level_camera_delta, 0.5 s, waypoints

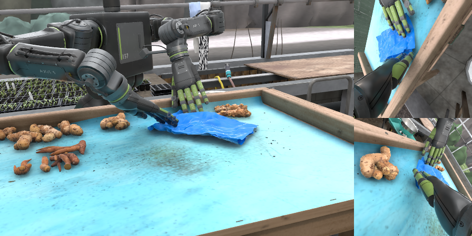R -102 289 724, 6 100 -6, 65 1 76, 28, tips 56 104 74, 27 141 99, 4 154 102, -17 142 101, -40 123 85. L 27 257 954, 27 90 35, -7 -34 94, 31, tips 54 -102 77, 26 -142 99, 3 -155 101, -17 -143 100, -39 -123 85. Camera 1181, -1 31 95, 100 5 0

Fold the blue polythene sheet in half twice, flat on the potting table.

R508500518500507500501t500500500i500500500m500500500r500502497 L500501501501500500499t500500501i501501501m501501501r500500500l500501501
